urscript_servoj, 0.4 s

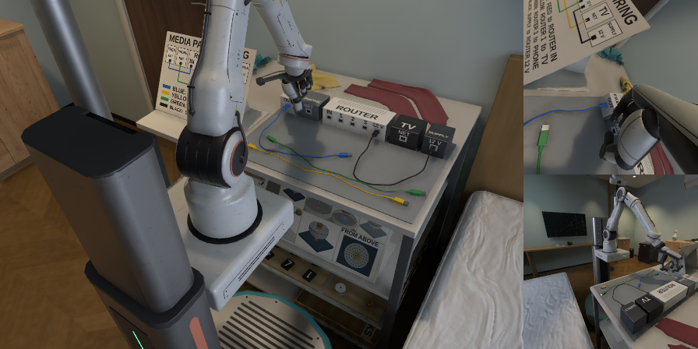R joints -11 24 119 -82 -13 56, 633 163 85, 15 -13 -98, 72 69 2, 10, tips 24 44 154, 25 90 157, 9 61 105, -14 57 94, -30 56 85. Torso joints 545. Base. Camera -373 -469 797, 59 48 -65, 58 -81 -8
servoj([-0.1924, 0.4117, 2.0752, -1.4294, -0.2349, 0.9843])
rq_move(236)
set_thumb([0.024, 0.044, 0.154])
set_index([0.025, 0.090, 0.157])
set_middle([0.009, 0.061, 0.105])
set_ring([-0.014, 0.057, 0.094])
set_little([-0.030, 0.056, 0.085])
set_torso([0.545])
set_base([0.000, 0.000, 0.0000])

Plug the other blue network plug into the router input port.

servoj([-0.2021, 0.3715, 2.1144, -1.3836, -0.0490, 1.1068])
set_thumb([0.024, 0.044, 0.155])
set_index([0.024, 0.089, 0.156])
set_base([0.000, 0.000, -0.0001])
